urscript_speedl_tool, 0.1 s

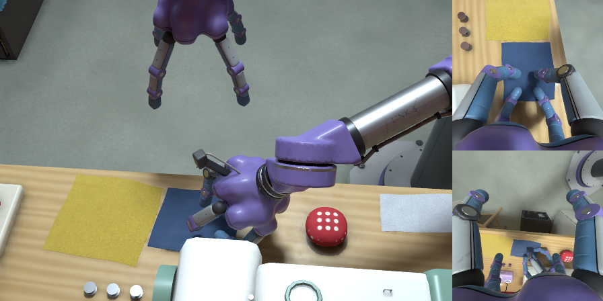R -73 705 713, 0 100 0, 72 0 -70, 195, tips 0 -110 179, 109 0 179, 0 109 179, -109 0 179. L -50 849 477, -53 84 14, -40 -39 83, 45, tips 0 32 179, 32 0 179, 0 -32 179, -32 0 179. Camera 1639, -3 80 59, 100 3 0

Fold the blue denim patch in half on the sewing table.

speedl(in_tool([0.000, 0.000, 0.000, 0.00, 0.00, 0.00]), a=5) # right
rq_move(0) # right
set_thumb([0.000, 0.000, 0.000]) # right
set_index([0.000, 0.000, 0.000]) # right
set_middle([0.000, 0.000, 0.000]) # right
set_ring([0.000, 0.000, 0.000]) # right
speedl(in_tool([0.005, -0.004, 0.009, 0.00, 0.00, 0.00]), a=5) # left
rq_move(196) # left
set_thumb([0.000, 0.000, 0.000]) # left
set_index([0.000, 0.000, 0.000]) # left
set_middle([0.000, 0.000, 0.000]) # left
set_ring([0.000, 0.000, 0.000]) # left
